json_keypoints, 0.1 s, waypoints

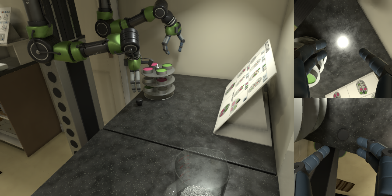R 344 -39 968, 0 0 -100, 40 -91 0, 50, tips 0 -34 146, 12 33 147, -12 33 147. L 410 299 1045, 0 0 -100, 71 70 0, 60, tips 0 39 145, 12 -38 146, -12 -38 147. Base. Camera 771 -762 1353, -41 78 -48, 90 43 -7
{"right": {"points": [343.6, -39.7, 1087.5, 329.4, -7.3, 967.6, 357.8, -71.5, 967.4], "thumb": [0.0, -34.2, 145.5], "index": [11.5, 33.1, 147.2], "middle": [-11.5, 33.2, 147.2]}, "left": {"points": [410.3, 299.2, 1165.4, 439.1, 327.5, 1045.5, 381.9, 271.1, 1045.4], "thumb": [0.0, 39.4, 145.2], "index": [11.5, -38.0, 146.4], "middle": [-11.5, -38.1, 146.7]}, "base": [0.0, 0.0, 0.000]}

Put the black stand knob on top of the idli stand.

{"right": {"points": [343.6, -34.1, 1050.7, 329.7, -3.9, 930.2, 359.8, -66.9, 931.2], "thumb": [0.0, -34.7, 144.9], "index": [11.5, 33.0, 146.2], "middle": [-11.5, 33.2, 146.2]}, "left": {"points": [409.0, 300.1, 1165.2, 439.1, 327.1, 1045.1, 381.0, 270.7, 1045.2], "thumb": [0.0, 38.8, 145.2], "index": [11.5, -38.3, 146.4], "middle": [-11.5, -38.9, 146.7]}, "base": [0.3, 0.3, 0.000]}
